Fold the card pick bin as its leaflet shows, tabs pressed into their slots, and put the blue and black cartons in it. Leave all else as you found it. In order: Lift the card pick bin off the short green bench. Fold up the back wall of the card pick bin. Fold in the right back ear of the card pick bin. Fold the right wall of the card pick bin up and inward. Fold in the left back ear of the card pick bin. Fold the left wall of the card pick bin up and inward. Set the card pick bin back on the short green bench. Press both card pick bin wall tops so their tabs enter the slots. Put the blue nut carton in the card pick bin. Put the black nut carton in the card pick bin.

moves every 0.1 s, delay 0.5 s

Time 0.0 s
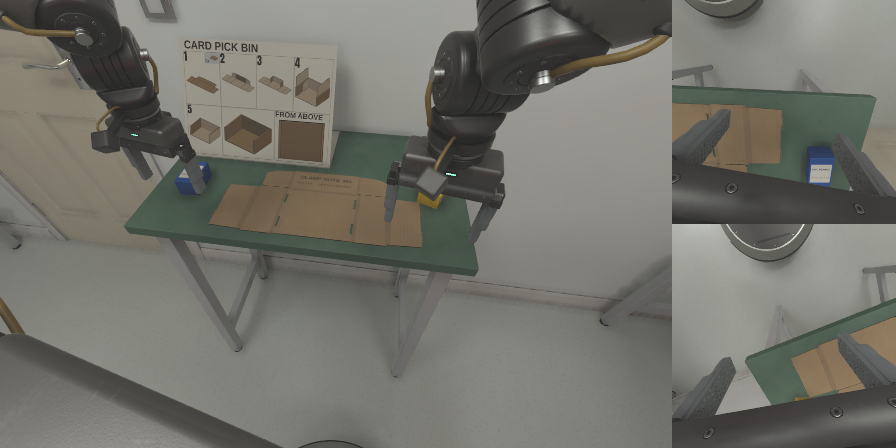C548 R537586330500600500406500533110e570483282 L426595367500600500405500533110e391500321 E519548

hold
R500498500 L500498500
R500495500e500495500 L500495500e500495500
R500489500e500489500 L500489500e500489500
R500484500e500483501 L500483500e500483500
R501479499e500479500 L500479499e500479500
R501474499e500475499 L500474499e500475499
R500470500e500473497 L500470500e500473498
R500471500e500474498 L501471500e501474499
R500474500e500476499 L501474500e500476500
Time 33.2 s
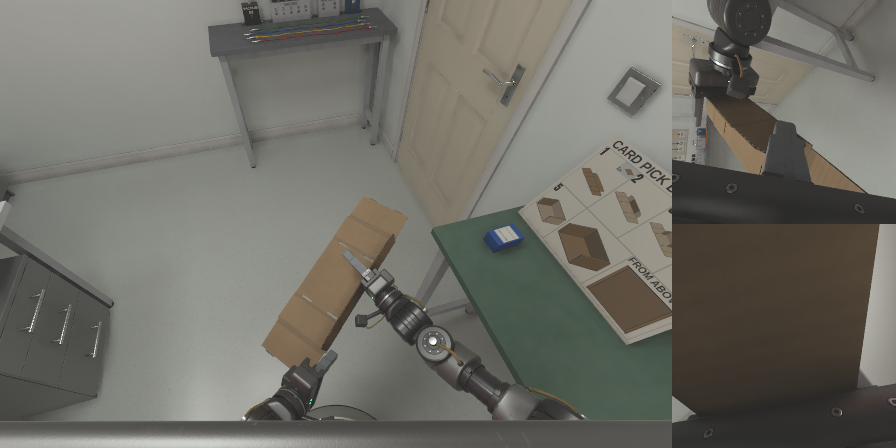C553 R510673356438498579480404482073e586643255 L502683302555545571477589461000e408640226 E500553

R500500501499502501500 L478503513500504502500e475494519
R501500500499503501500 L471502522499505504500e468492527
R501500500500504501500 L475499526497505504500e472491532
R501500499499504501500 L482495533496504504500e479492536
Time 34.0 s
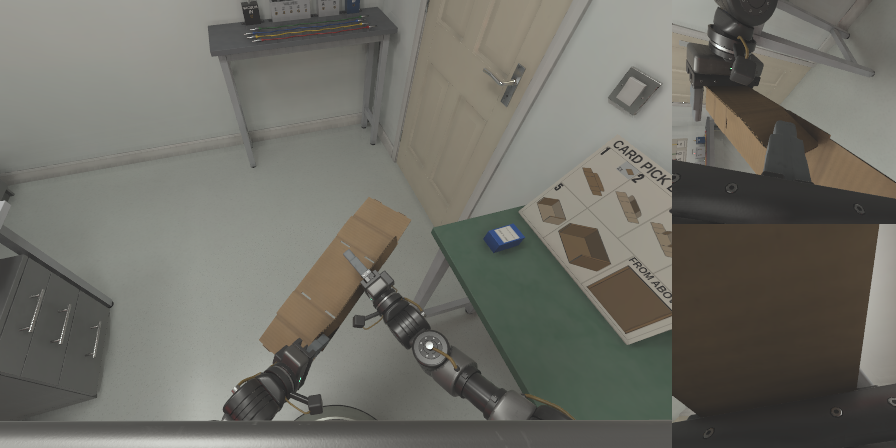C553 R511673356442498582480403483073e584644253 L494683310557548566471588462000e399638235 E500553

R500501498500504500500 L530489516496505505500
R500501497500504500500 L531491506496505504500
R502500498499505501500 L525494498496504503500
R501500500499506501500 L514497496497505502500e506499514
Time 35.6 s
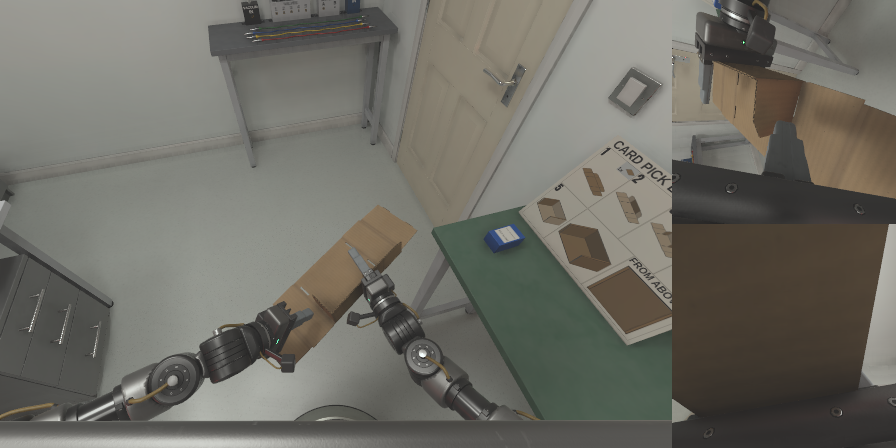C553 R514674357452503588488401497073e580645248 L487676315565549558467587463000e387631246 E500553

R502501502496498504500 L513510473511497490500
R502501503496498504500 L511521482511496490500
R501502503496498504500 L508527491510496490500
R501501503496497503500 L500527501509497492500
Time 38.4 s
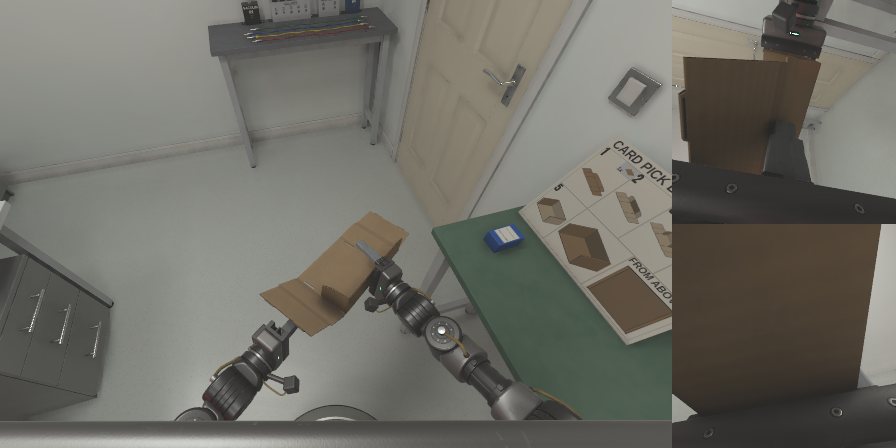C553 R516676361440503580508401510073e585643255 L489667323558515580488599490000e398637233 E500553

R501500499505500500500 L508492507497500506522
R500499499505501499500 L504495505493500507500
R499499499505501498500 L501499504489499509506e503501513
R499498499504501498500 L501500503488499509500
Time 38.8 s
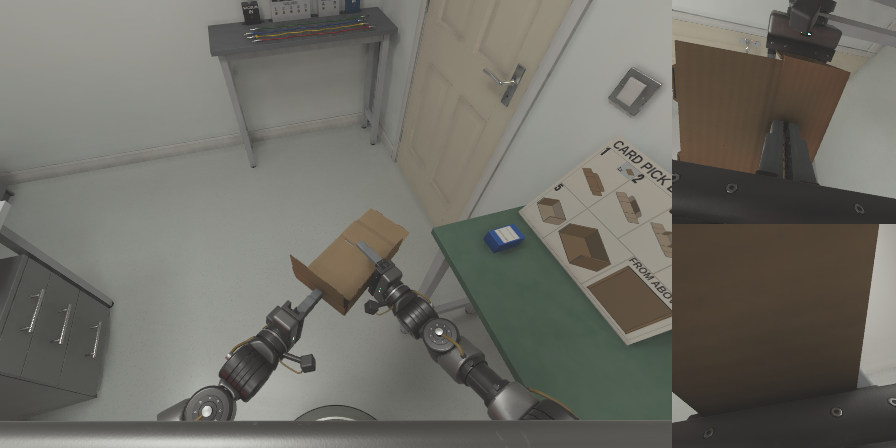C553 R516676361440498580510401505073e584643256 L495665329556523579480597486026e403640239 E500553

R499498499504502497500 L500500502488499510505
R498498499505502497500 L500500502488500510500
R498498499505502497500 L500501503488499510500
R498498499505501497500 L501504504488499510500
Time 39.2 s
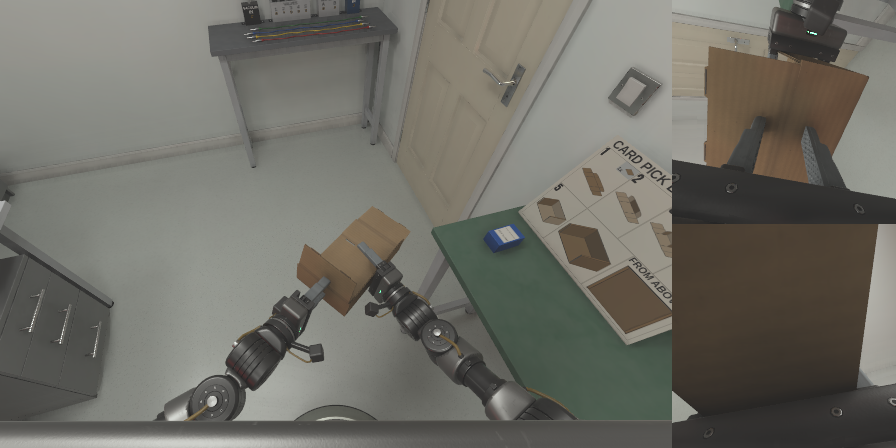C553 R517675361441494580510401500073e583643256 L496663331553536577470593477046e405640243 E500553

R498498499505502497500 L501505504488499510505
R498498499505502497500 L501505504488499511500
R498499499505502497500 L501506504488499511500
R498498499505501497500 L501508503488499510500
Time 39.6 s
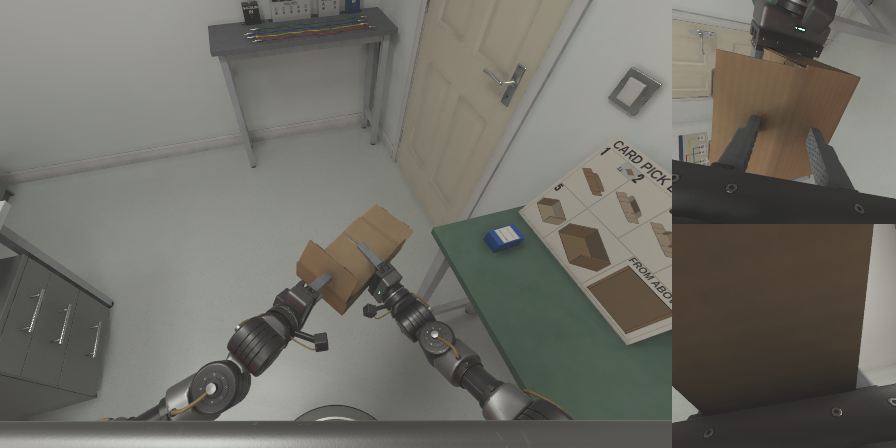C553 R517675361442491581508400495073e582644256 L496663332547552571460585465051e407641248 E500553

R498498499504501498500 L500511504488499510500
R498497499504501498500 L499512503488498511500
R498497499504501499500 L498513503488498511497
R498497499504501498500 L498515503488498511500
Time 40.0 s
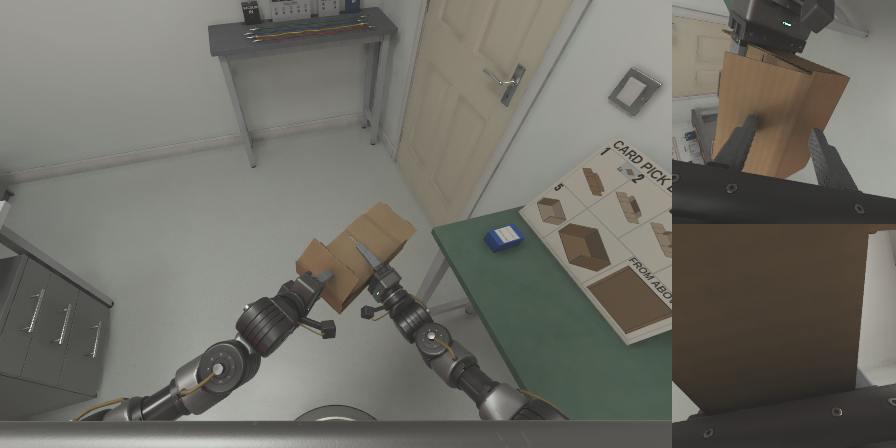C553 R516675361444489582504401489073e580644256 L496665333538568563450573452056e412642255 E500553

R499498499504501499500 L498518503488498511495
R499498500504501499500 L498519503488498511500
R499498500504501499500 L496522503488498511491
R498498500504501499500 L495525503488498511500
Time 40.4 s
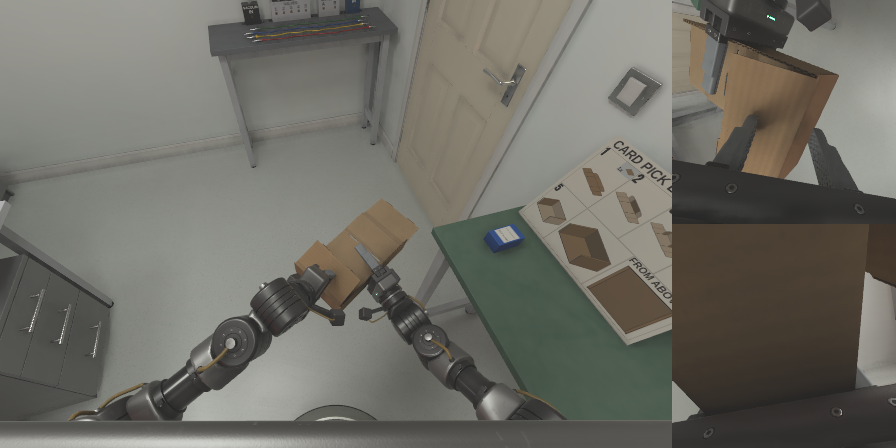C553 R516674360444486582501401484073e579644256 L496668334527581552443557442054e422643258 E500553

R499497500504501499500 L494529503490498510488
R499497500503501500500 L494530502492499508500
L494525501495499505486
R499499500501500501500 L495514497
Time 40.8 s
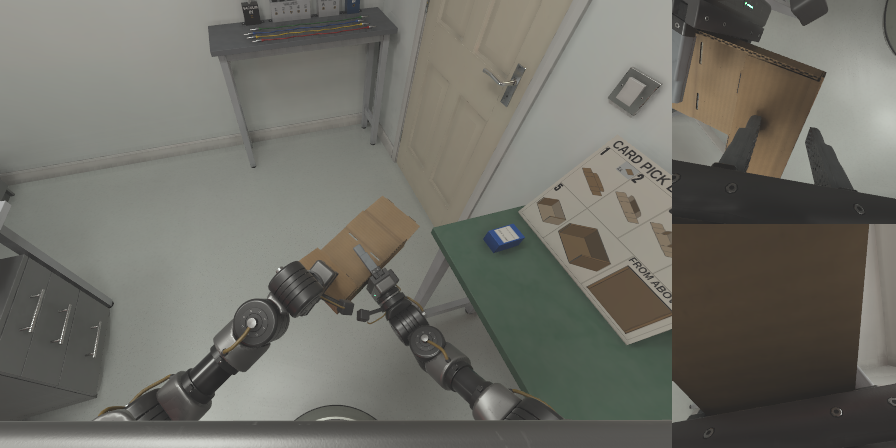C553 R515674360445483582497403478073e578644256 L495675336514591540437539433041e432644261 E500553

R500497500 L493506495499499501490
R501496500500500502500 L493502494498499501490
L494499495498499502490
L495498495497499502490
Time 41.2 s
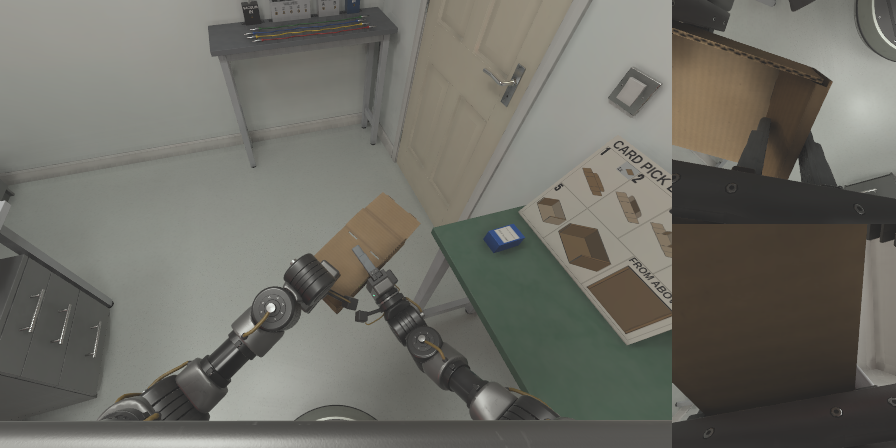C553 R515674360446481582494404473074e577644257 L493685337504595530434526429025e436643265 E500553

L496498496498498502490
L496500497497498501490
L497501498498499501491
L497502498498499501492
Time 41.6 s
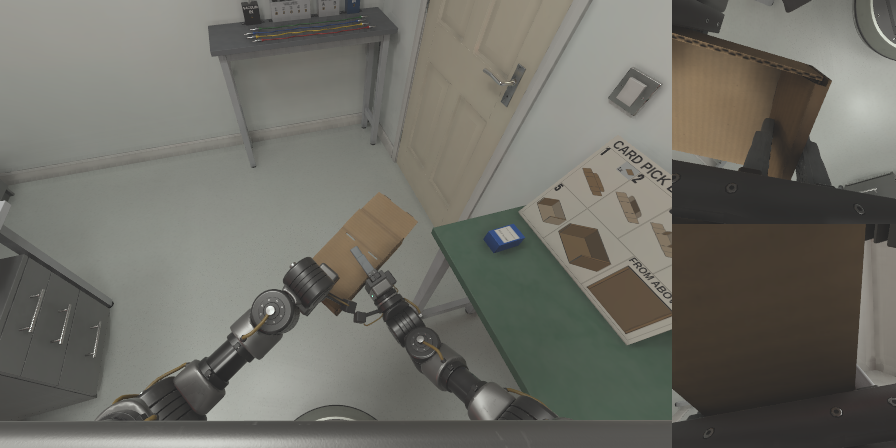C553 R514674360446481582494404474074e577644257 L492684336505595531434527429022e435643264 E500553

L497501498498499501492
L497501499498498501493
L497502499498498501493
L498503501
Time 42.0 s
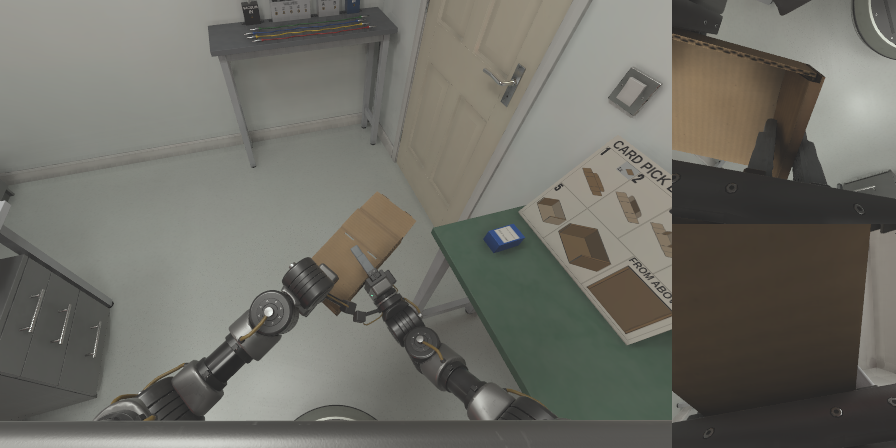C553 R514673360446480582495404474074e576644257 L492684335504595531434526429015e434643264 E500553

L499504502
L501506504499499500516
L501507505499499500500
L500507504499499501507
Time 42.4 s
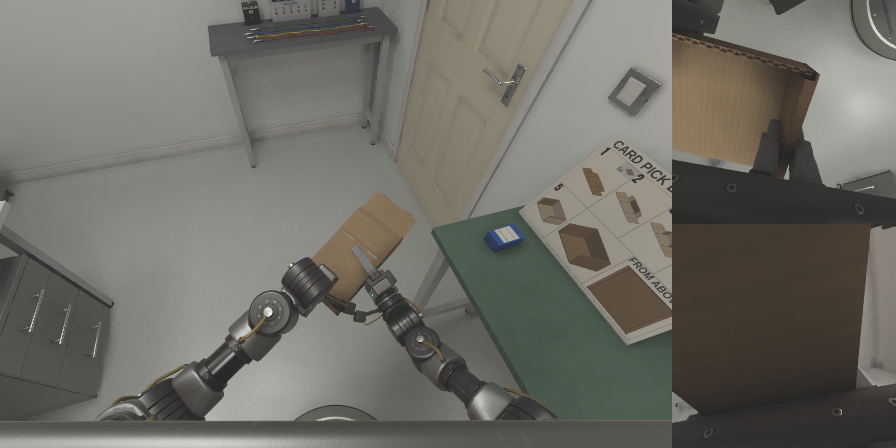C553 R514673360446480582495404473074e576644257 L492684334504595531434525429011e434643264 E500553

L498506502
L499501498500499500487
L498497497
L498494496500499500495
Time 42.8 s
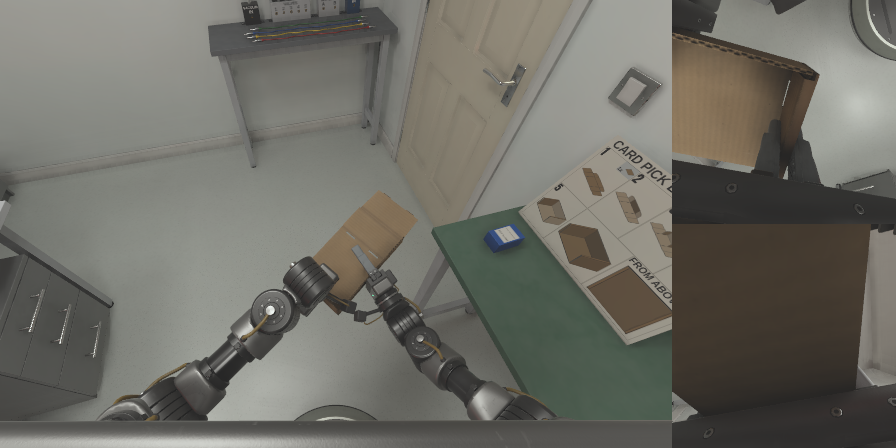C553 R515673360446479582494404472074e576644257 L492685336504595530434525429016e435643264 E500553

L498493497499500500495
L498493497500500500495
hold
L500496499
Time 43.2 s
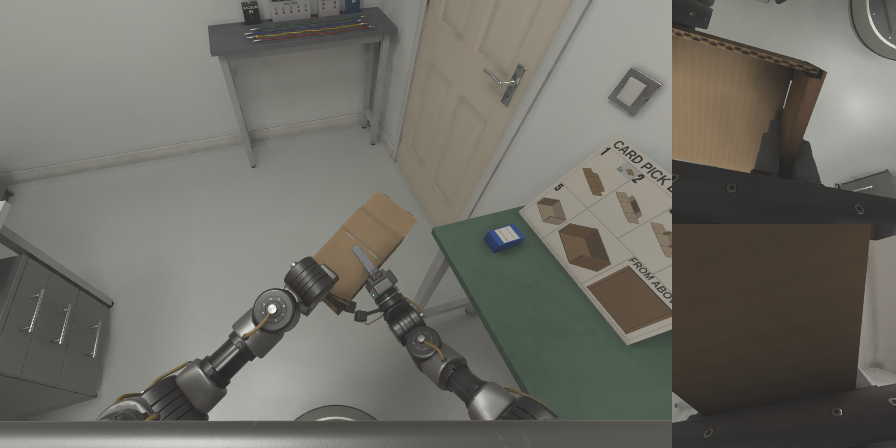C553 R514673360446480582496404473074e577644257 L492686335503595530435525428010e435643264 E500553

hold
hold
R503502501501500499522
hold
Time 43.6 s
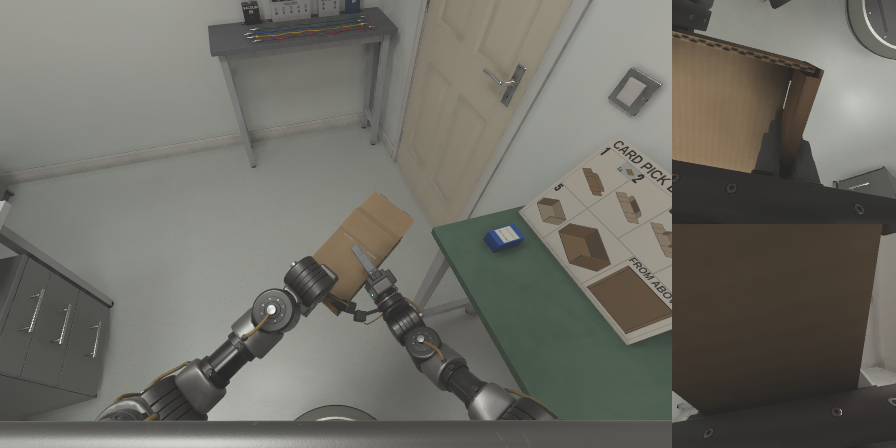C553 R514672360446480582497404474073e576644256 L491685334501596529434522428009e435643265 E500553

hold
hold
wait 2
R504502492500502500500 L499499502500501500500
R514507477500505501500e505503476 L496499506499505502500
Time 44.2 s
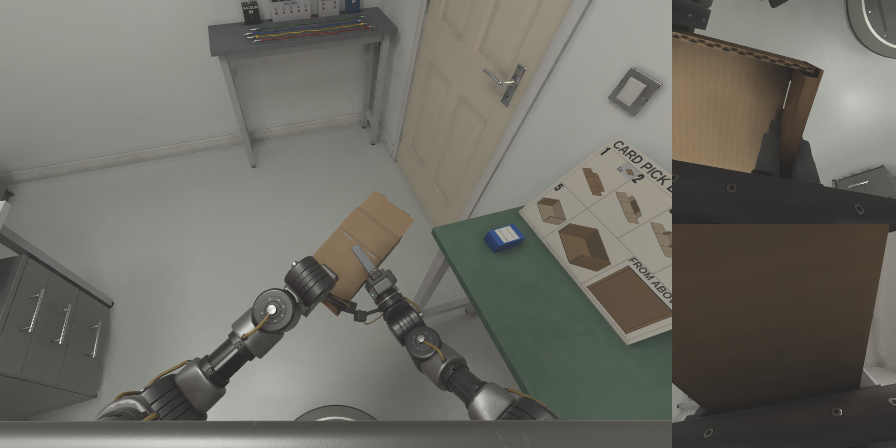C553 R515673360446480582496404474091e577644257 L491684334502596529435523428009e435643264 E500553

R522513461499508503500e506504460 L493498508499508503500
R525514451499510504500 L492498509499510503500
R521512453499509503493 L492497510500510503500
R514509463498504500500 L491498512499510503500
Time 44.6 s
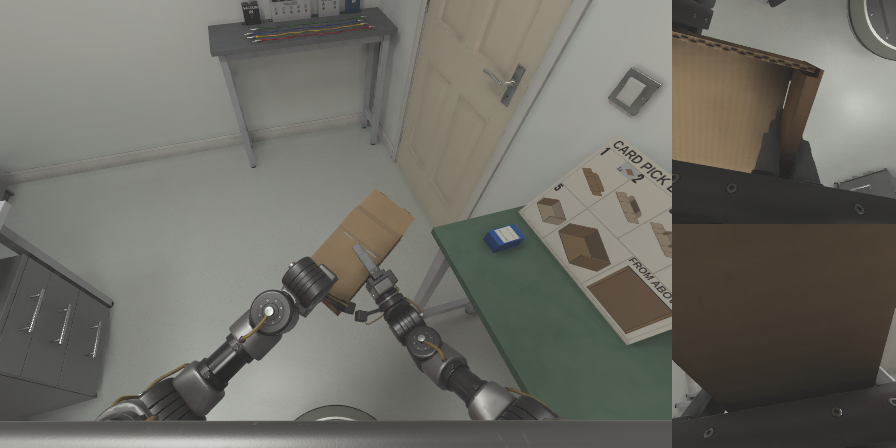C553 R515673360446480582496404473095e577644256 L491684334503596529434524428009e435643264 E500553

R508504478497499497483 L491498513499510503500
R503501491495495496500 L492499513499511503500
R501498497494493495491 L493498513499511504500
R499497500493492495500 L493497513499511504500
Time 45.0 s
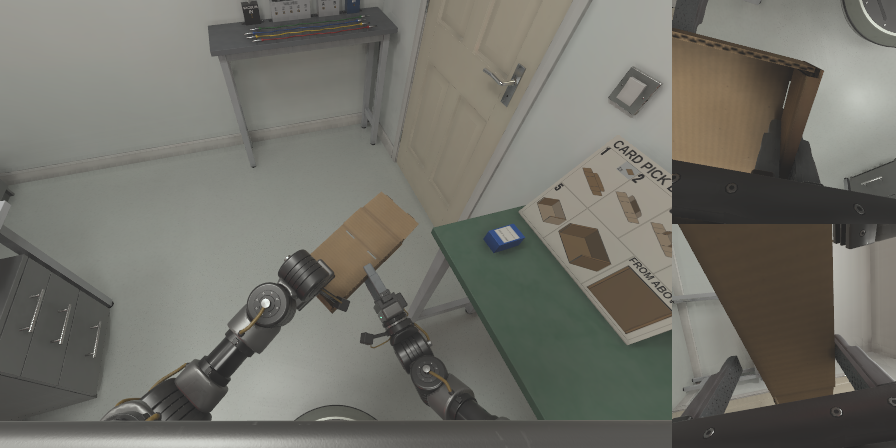C553 R523678344457479588496403475095e578645240 L488683338503596528426520436009e437643264 E500553

R499496499493492495490 L493497513499511503500
R499497499493492495500 L493498513499511503500
R499497498494492495491 L492498513499511503500
R499498498493492496500 L493498513499511503500
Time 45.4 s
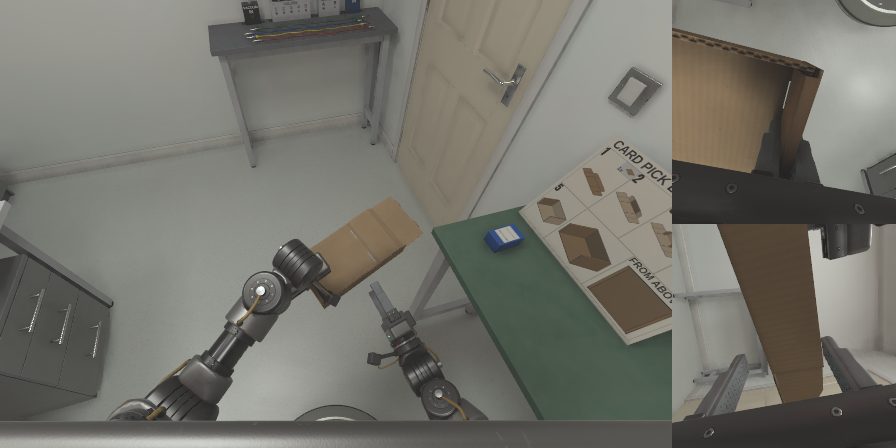C553 R525678338451488586492402482069e585644234 L485683343502597526415515449009e440643266 E500553

R499498497494492495495 L494498513499511503500
R499499498495493493500 L495498512499510503500
R498500498496493492494 L495497511500510503500
R497500499496494491500 L496498510500510503500
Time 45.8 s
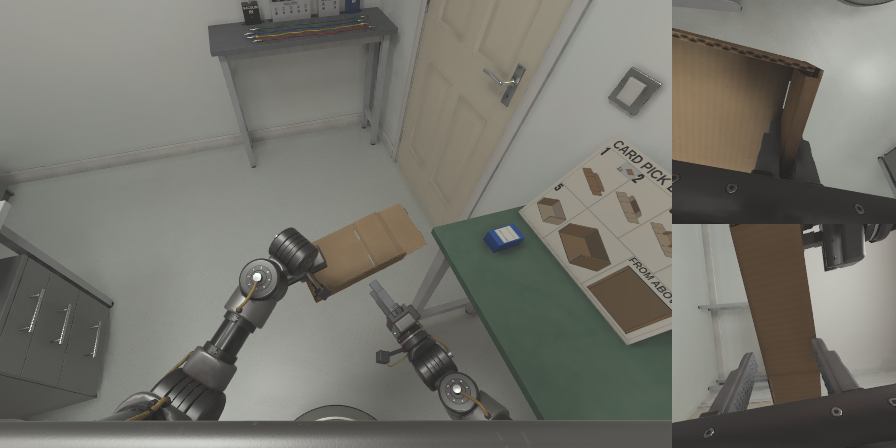C553 R525677337443498582488401489050e595642236 L482682348502597524409511460009e442642269 E500553

R498501498496494491495 L496498510500510503500
R498501498496494491500 L496497510499510503500
R499501498495493492495e517492514 L497497510499510503500
R499501497495493492500 L497497510499511503500
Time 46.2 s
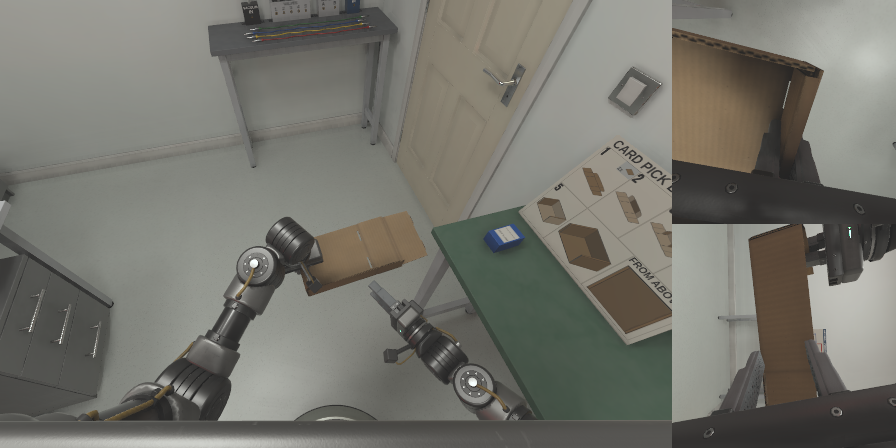C553 R524677337436508576481402494039e602639238 L480681352501597523404507473009e444640273 E500553

R499501497495493491495 L498497511499511503500
R499502496495494491500 L498498511499510502500
R498501495494494492495 L498498510499510502500
R499501494494494493500 L498497510499510503500
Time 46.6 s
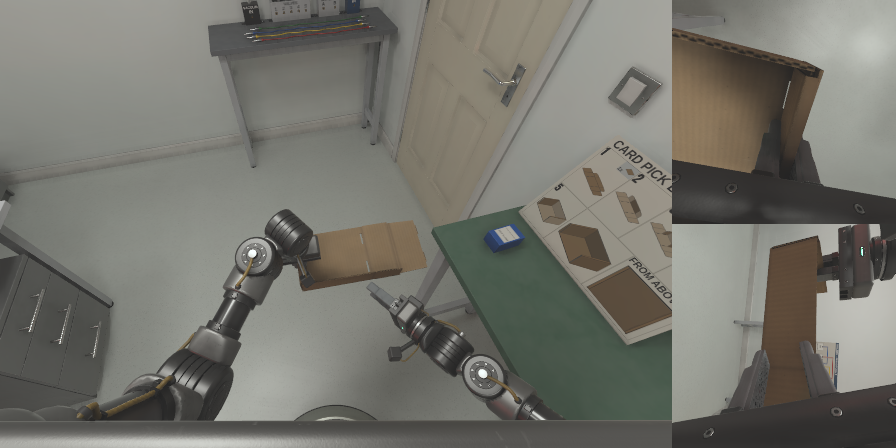C553 R524677336432520570470405498029e608637242 L479680356500598522401503486009e445639276 E500553

R499501494494493493495 L498497510499510503500
R500502495494493493500 L499497511500510503500
R500502494494493493495 L499498510499510502500
R499501493493493493500 L499498510499510503500
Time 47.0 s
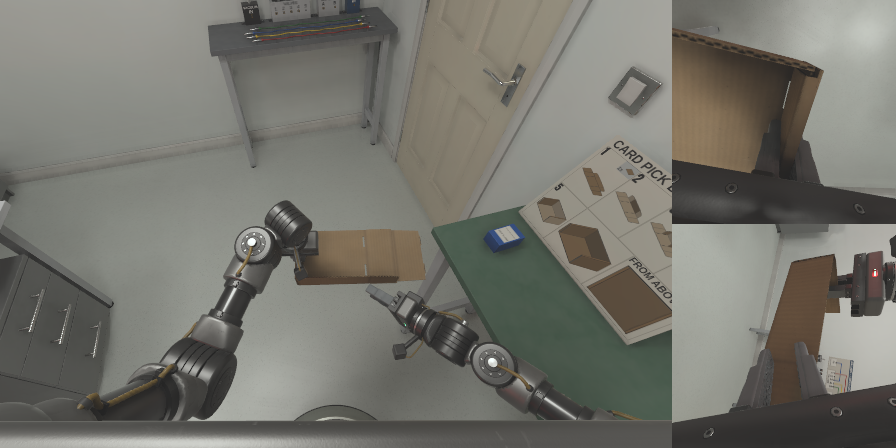C553 R523678334429534562458409502019e613634247 L478680361499598520400499503009e446637281 E500553

R499501492493493493500 L499498510499510502500
R499501493493493493500 L500498510499510502500
R498502492494494494492 L501498510499510502500
R498501492494494495500 L501498509499509502500
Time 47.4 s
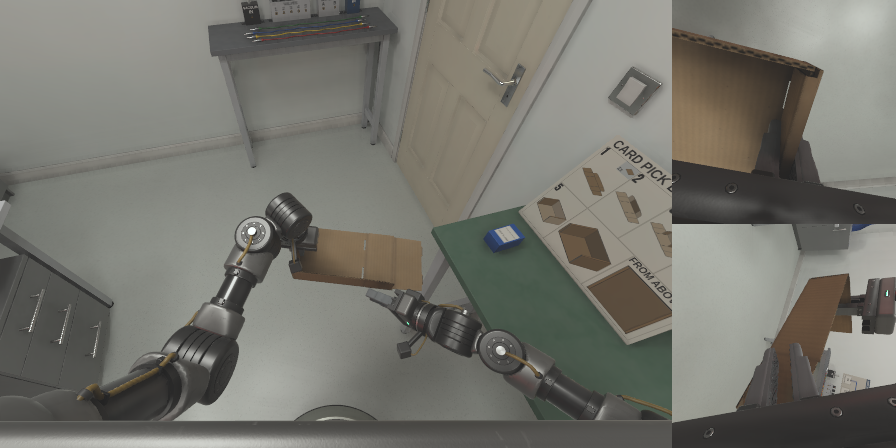C553 R523679332427545552450414505008e616631252 L478679364498598520401495516009e446635285 E500553

R499501493495495496500 L501498507500507502500
L500499503500504501500
hold
hold
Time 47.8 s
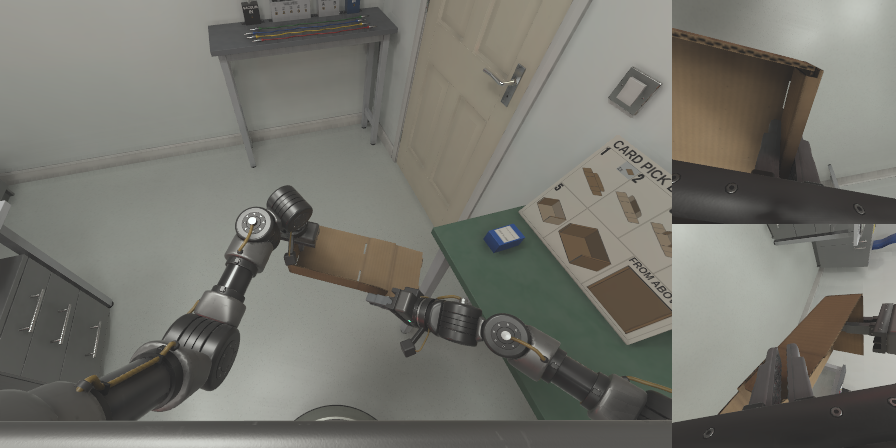C553 R523679329428554543443418507000e619629258 L478678368498598519404492527009e447632290 E500553

hold
R504498510498501500500 L500499501499500501500
R507496521497502499500 L500499502498501502500
R506494531496502498500 L501498503498502502500
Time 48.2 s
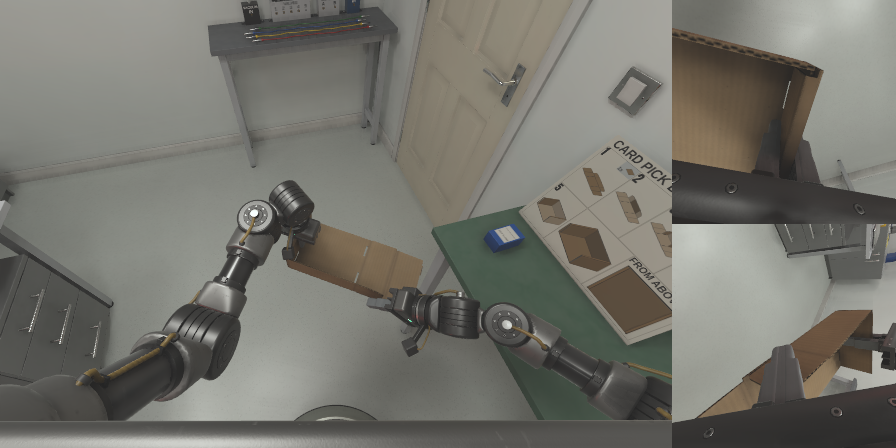C553 R522679328428558537440421508000e619628261 L478678370497598519406491533009e447631292 E500553

R501495532496502498500 L501499503498502502500
R493494534496502498500 L502499503498502502500
R484494531496502498500e481498533 L501499502498502502500
R476494526496502498500e476499532 L501497503498503502500
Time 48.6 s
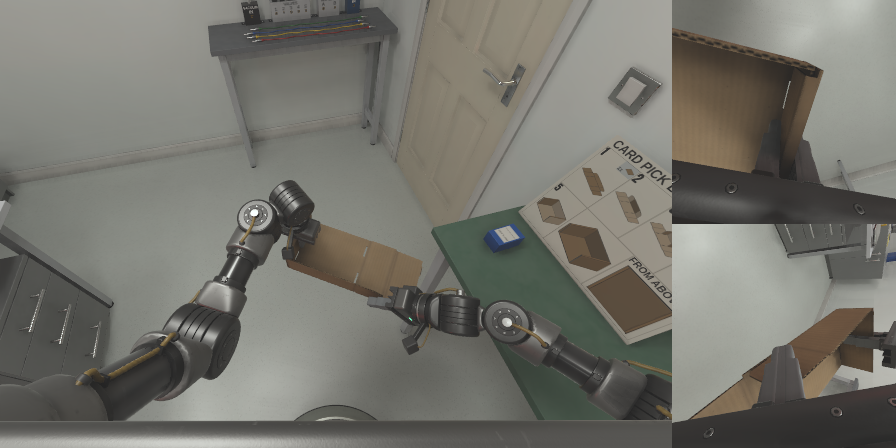C553 R524678333429560537440421511000e619627264 L478678370495598517407490534009e447630293 E500553

R470495520496502497500e473501528 L501498502498503503500
R465496509496502497500e471505521 L501498503498503503500
R464496501496503498500e471507515 L502499502498502503500e503492511
R468497491496503499500 L502498503498501502500
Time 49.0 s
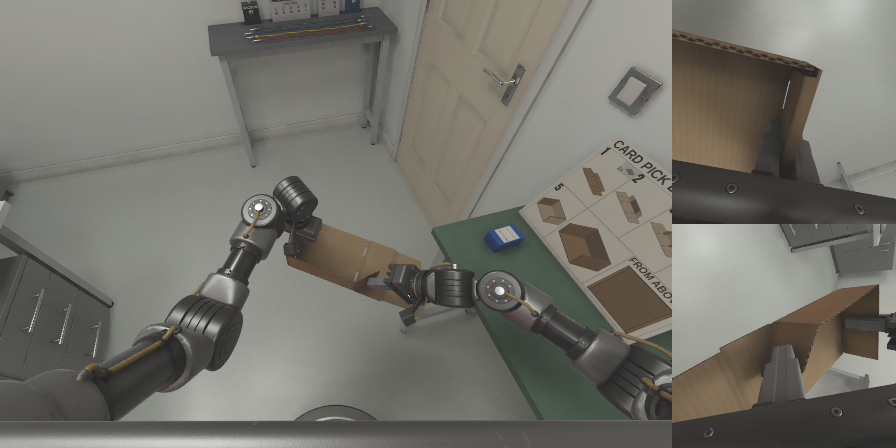C553 R522677343431563535438423516000e614626275 L478677371493599515407488535009e448628296 E500553

R476497489497502500500 L502498502497501502500
R487498492497502501500 L501498503497501502500
R498499498497502502500 L501498503497502502500
R518500506498502503500 L501498505498501501500
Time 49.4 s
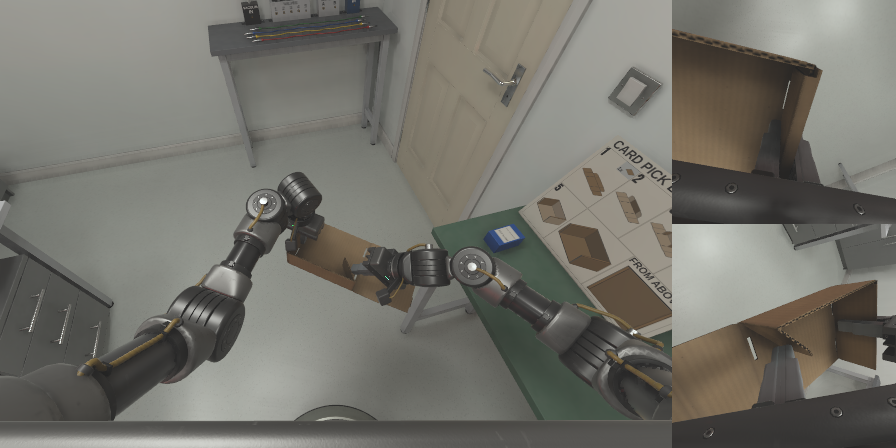C553 R508675348434567534436426523000e604627284 L479677372489599513409485539009e449626299 E500553

R536500510499502504500 L501500504497502499500
R548498504501503507500 L500501504497502497500
R547497490503503510500 L501501503496503497500
R537498475505504513500 L500501503497503497500
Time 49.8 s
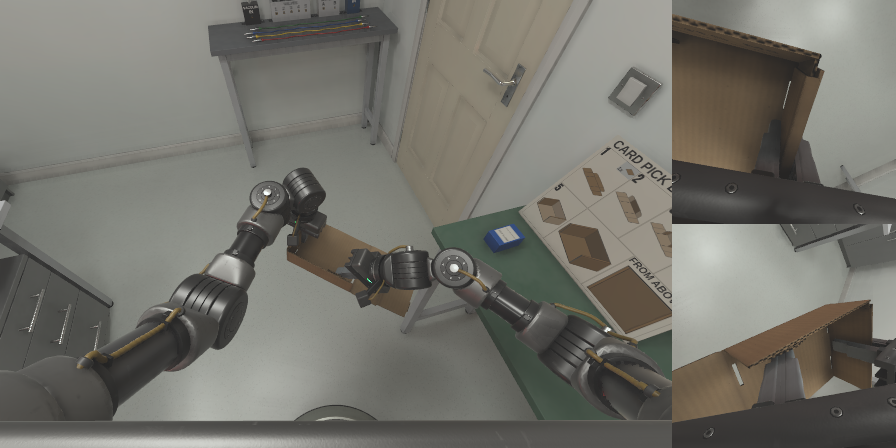C553 R504674346434568533438427528000e600629284 L479676374487599509411484543009e451622303 E500553

R523499466506504515500 L500501502497504497500
R509501459506504515500e519506444 L498501503497504497500
R502501457507504515500e512506444 L498501504496504497500
R498500456508505515500e506506445 L499502504496504497500
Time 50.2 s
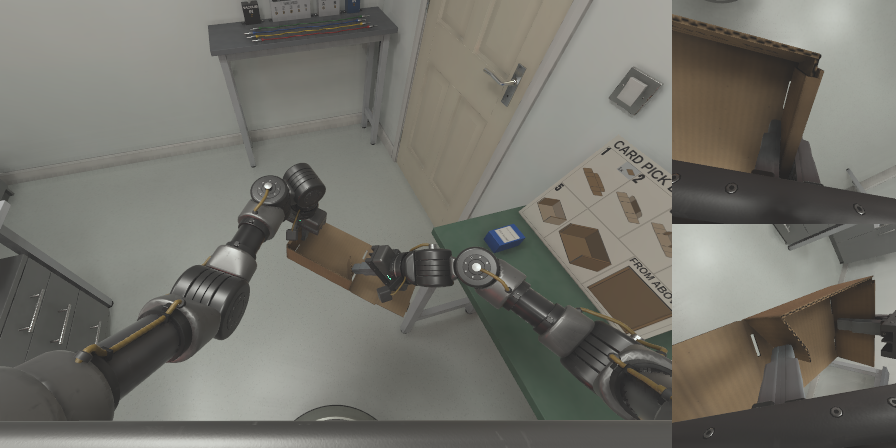C553 R521674345429561536446421529000e611627277 L479677375490599505412488546009e451620305 E500553

R497500457508505515500e500506445 L500502504497504497500
R495505461508505515500 L500502503497504497500
R493511468508505515500 L499502503497503497500
R491522478508505514500 L499502504497503497500
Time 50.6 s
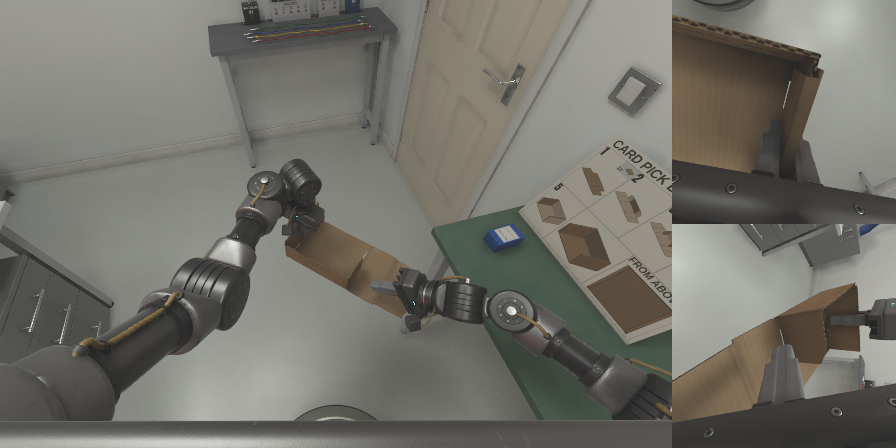C553 R525674331422543544464410524000e620629257 L479677376494600501414494551009e452617308 E500553

R492529488508505514500 L499502504497503497500
R497530500507505511500 L500502504497504497500
R504524510505505509500 L500502504497504497500
R513511524502504504500 L501502503497504497500
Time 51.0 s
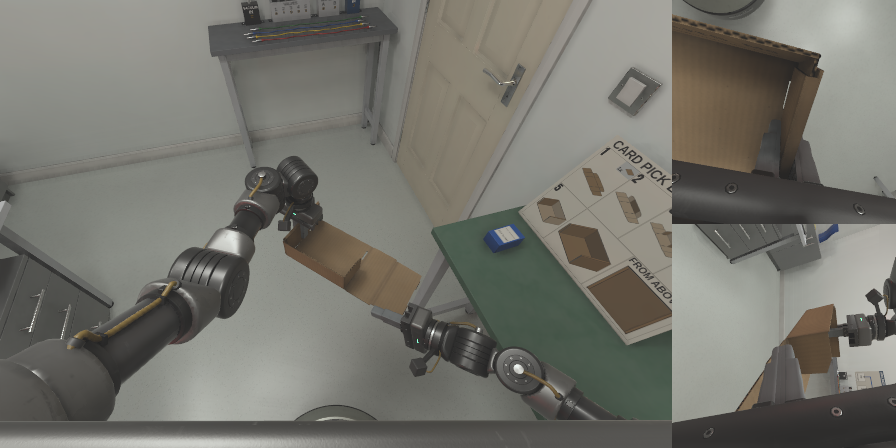C553 R523676318418525552481403517000e617631239 L479678378497600498416499555009e451614311 E500553

R518501534499504500500 L500501503497504497500
R517491539498504497500 L500502503497504497500
R508486536497503497500 L500501503498503497500
R500482531498503497500 L501502502498503497500
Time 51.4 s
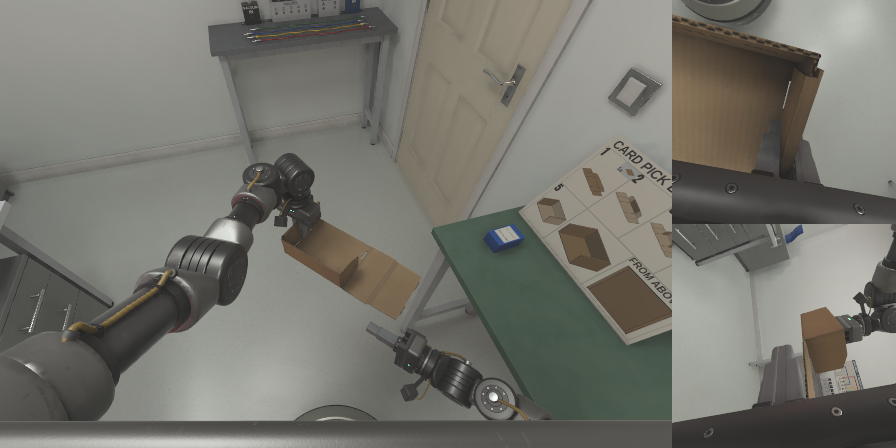C553 R522687317420506559498400508000e607637235 L479679379501600494420505559009e452609315 E500553

R495481526498503497500 L500501502498503498500
R495487516
hold
hold
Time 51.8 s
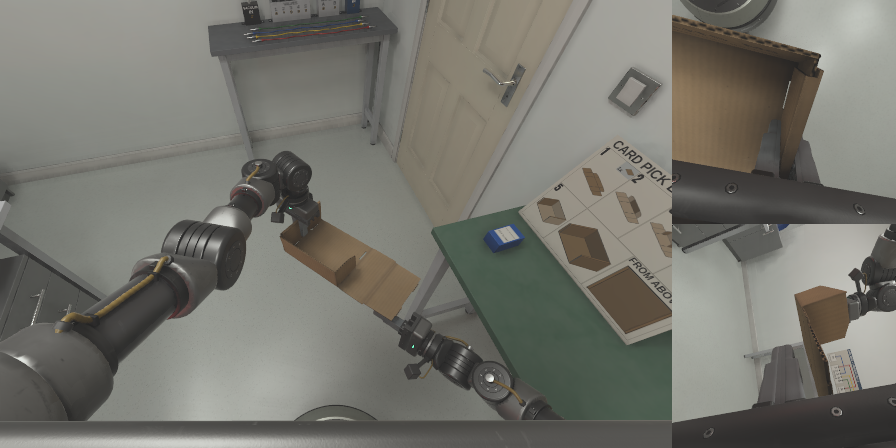C553 R527684329422509562497401511000e607637241 L479680380504599490422509562009e451604318 E500553

hold
hold
R503492506500500501500
R505485513501499502500 L500500500501500500500
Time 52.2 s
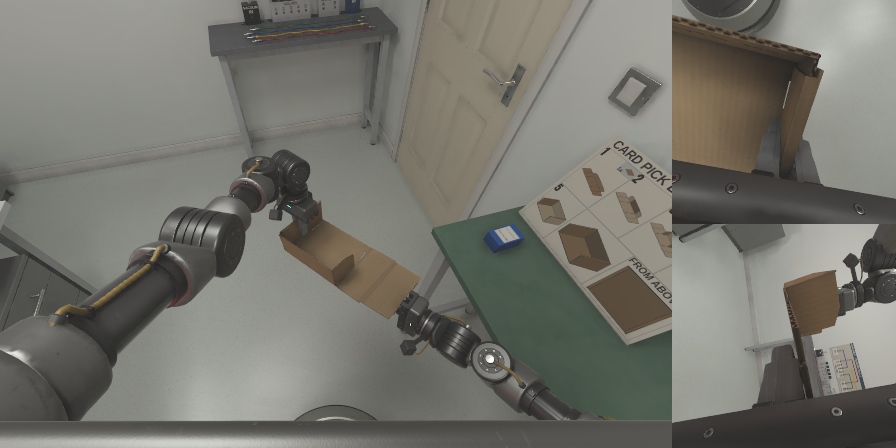C553 R526679337424513564494401513000e607637244 L479680381505599488424512564009e452601320 E500553

R503479518502499502500e507496514 L501500500501499501500
R498479518502499502500 L501500500502500502500
R491478518 L501499499502500502500
R486480519500499499500
R481484520498499497500 L500500499502500501500
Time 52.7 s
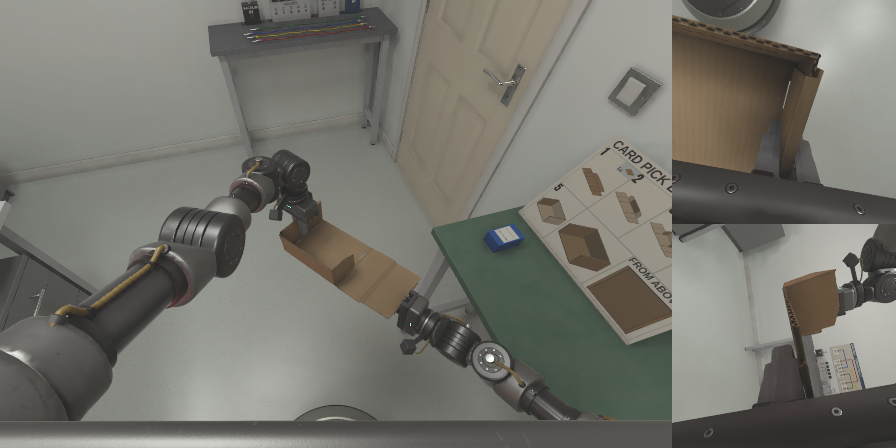C553 R527677339424511564495401512000e608637246 L479680381506599488424512564009e452601321 E500553

R478488520497499495515 L500500500502500501500
R481490518496499494500 L501499500502500501500
R486490514497499494534 L501499499502500501500
R490489511497499495500 L501500499503500503500
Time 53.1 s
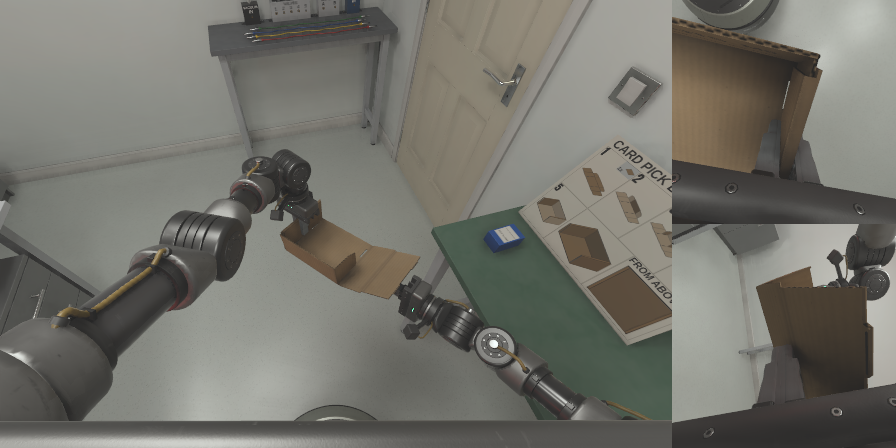C553 R525669345423510563496401511000e608636251 L479680381504599490423510563009e451603319 E500553

R492490508497499496512 L501500499
R494493505495498493500 L500498499503499503500
R496497503493498490506 L500498499503499503500
R498499502492498488500 L500498499504499504500
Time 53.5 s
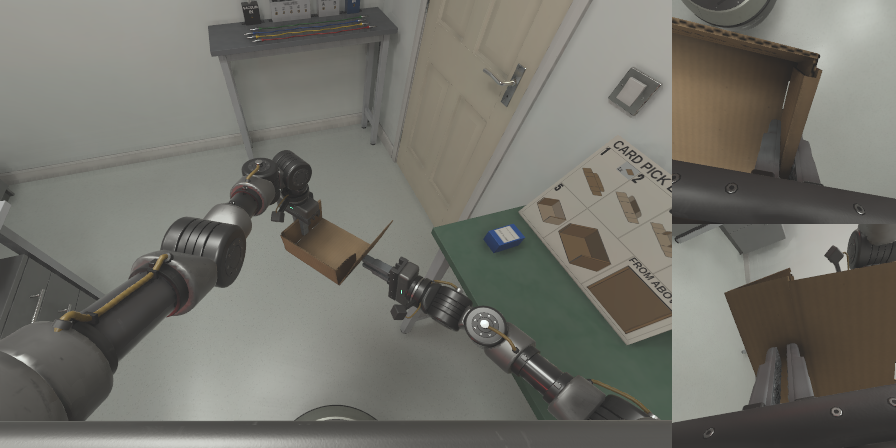C553 R519666351423517561490402514021e606636258 L480679381505600492422509562009e451605318 E500553

R499499502491498487505 L501497499504500504500
R499500501491498487500 L501497499504499504500
R499501501491498487503 L502497499504499503500
R498503501491499487500 L502497499504500504500
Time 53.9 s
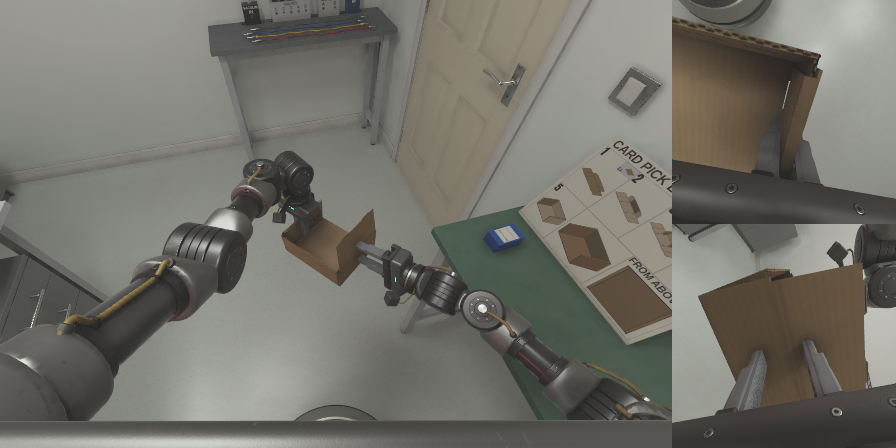C553 R516663354424528558480404521046e606634264 L479679380502600495421504562009e451608316 E500553

R498504502491499486500 L502497499504500504500
R497505502491499486500 L501497498504500504500
R498505502491498486503e493487533 L501496499504499503500
R498507501491499487500e490487533 L502496499504500503500
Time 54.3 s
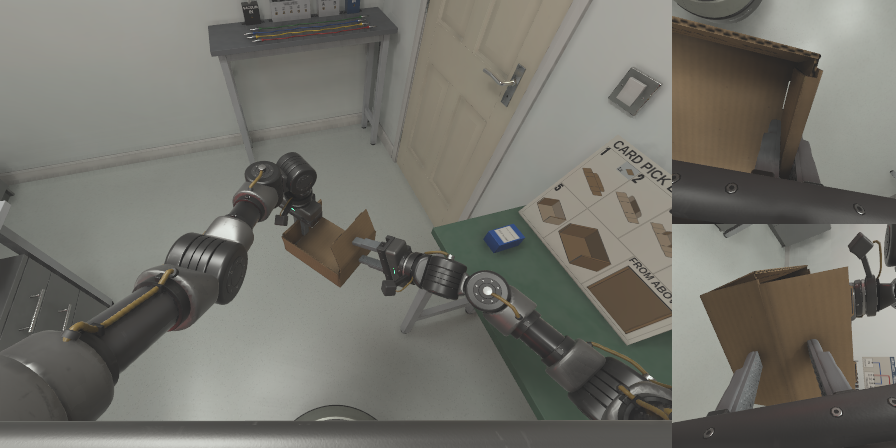C553 R516662355428544553467410529053e608631272 L479678380498600499421499561009e451611313 E500553

R499509501491499487500 L502496499504500503500
R499511500491499486500 L502497498503500503500
R499512501491499486500 L502496498503499502500
R499514501491499486500 L502496499503500502500
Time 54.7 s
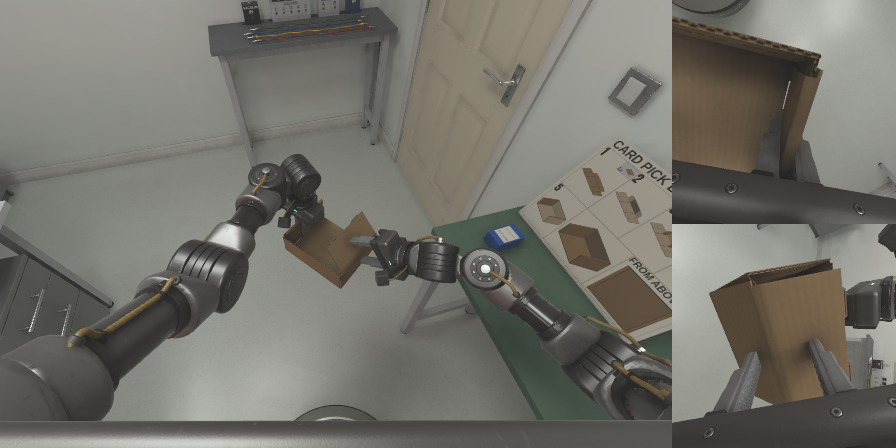C553 R515664355438564545450423539056e606627282 L480677380493600505421491560009e451614311 E500553

R499517500491500486494 L502496499503500502500
R499519500491500486500 L501497499503500503500
R500520500491500486485 L501496499503500502500
R500523500491500486500 L501496499503500502500
